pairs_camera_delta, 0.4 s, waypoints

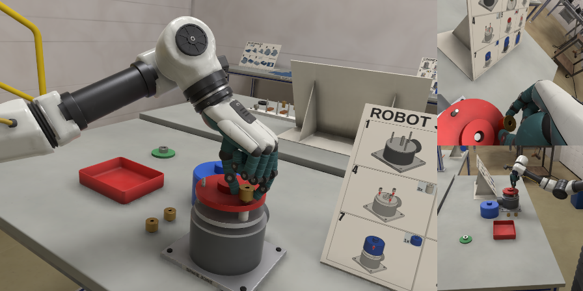R 41 66 530, -8 94 32, 94 18 -30, 8, tips 15 32 123, 16 65 125, 7 44 65, -10 41 58, -21 39 53. Base. Camera 387, 8 -94 -33

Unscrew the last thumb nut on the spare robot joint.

position x=+0 y=+0 z=-1 rotation rx=+3.1 ry=-33.9 rz=-11.5 grip=-8 thumb thumb_x=+0 thumb_y=+4 thumb_z=-1 index index_x=+1 index_y=-8 index_z=-2 middle middle_x=+0 middle_y=+1 middle_z=-2 ring ring_x=+0 ring_y=+1 ring_z=-2 little little_x=+0 little_y=+2 little_z=-2 | base forward=+0 left=+0 turn_left=+0.0
